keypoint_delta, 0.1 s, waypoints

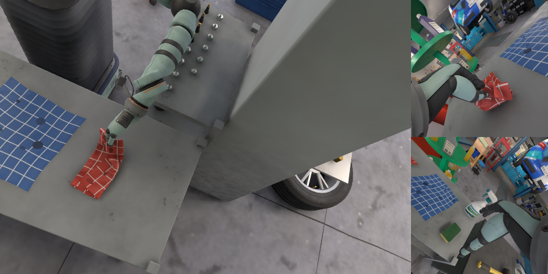R -466 565 565, 0 100 0, -34 0 -94, 81, tips 13 -10 103, 18 89 104, 3 90 105. L -53 804 286, -22 95 -23, 45 30 84, 0, tips 13 -29 105, 18 -42 105, 4 -43 105. Camera 1765, 25 90 36, 96 -27 0

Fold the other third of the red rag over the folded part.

R500500501500500499500499499 L506533510512505522515511529t501484494i499510496m501504497
